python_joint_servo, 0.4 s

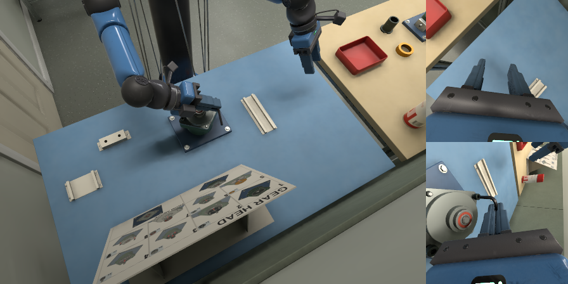R joints -12 3 93 59 -81 12, 456 53 134, 3 87 -50, 2 50 87, 5. L joints 19 -18 130 -15 -84 -153, 379 380 146, 35 40 -85, 75 -66 0, 47. Torso joints 804. Base. Camera 832 -62 763, -38 12 -92, 23 97 3
right.servo_j([-0.201, 0.052, 1.626, 1.021, -1.417, 0.215])
right.gripper.move(0.005)
left.servo_j([0.329, -0.309, 2.260, -0.268, -1.458, -2.664])
left.gripper.move(0.047)
torso.move(0.804)
base.move(0.000, 0.000, 0.000)

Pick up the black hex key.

right.servo_j([-0.201, 0.053, 1.600, 1.025, -1.404, 0.194])
right.gripper.move(0.000)
left.servo_j([0.330, -0.308, 2.259, -0.268, -1.458, -2.664])
